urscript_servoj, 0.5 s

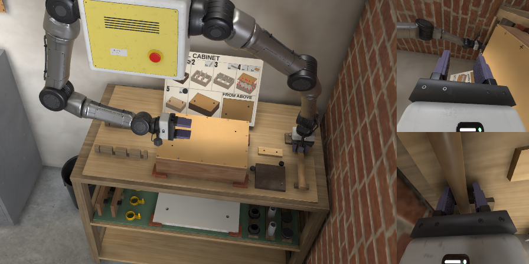R joints 15 60 -87 48 113 -20 -26, 183 -645 30, -2 -5 -100, 0 100 -5, 40. L joints -4 19 -93 100 18 9 67, -13 -165 270, 0 -100 0, 0 0 -100, 50. Torso joints 613. Base. Camera -1106 -268 1416, 69 4 -73, 11 -99 5
servoj([0.2565, 1.0402, -1.5159, 0.8405, 1.9669, -0.3555, -0.4586]) # right
rq_move(146) # right
servoj([-0.0733, 0.3266, -1.6253, 1.7477, 0.3100, 0.1584, 1.1715]) # left
rq_move(119) # left
set_torso([0.613])
set_base([0.000, 0.000, 0.0000])

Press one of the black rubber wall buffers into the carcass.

servoj([0.3376, 1.1637, -1.6326, 1.0492, 1.8020, -0.3152, -0.2259]) # right
